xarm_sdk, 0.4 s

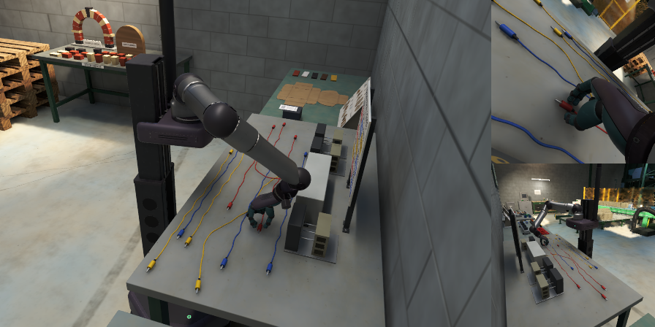R 366 -209 15, 0 0 -100, -100 9 0, 24, tips 15 28 124, 24 66 126, 6 66 125, -10 40 66, -21 39 60. Base. Camera 400 -1215 855, -9 86 -51, 99 13 5
arm.set_servo_cartesian([365.8, -209.4, 14.7, 179.9, 0.0, -95.1])
arm.set_gripper_position(210)
arm.move_thumb(15.2, 27.6, 124.3)
arm.move_index(24.0, 66.4, 125.6)
arm.move_middle(6.3, 66.1, 125.4)
arm.move_ring(-10.1, 40.1, 66.0)
arm.move_little(-21.0, 39.1, 59.8)
base.move(0.0, 0.0, 0.0)

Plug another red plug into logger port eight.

arm.set_servo_cartesian([365.8, -209.5, 13.3, 179.9, 0.0, -95.1])
arm.set_gripper_position(81)
arm.move_thumb(15.2, 35.1, 124.5)
arm.move_index(24.2, 56.3, 125.9)
arm.move_middle(6.3, 56.7, 125.5)
arm.move_ring(-10.3, 40.2, 65.7)
arm.move_little(-21.5, 38.9, 59.6)
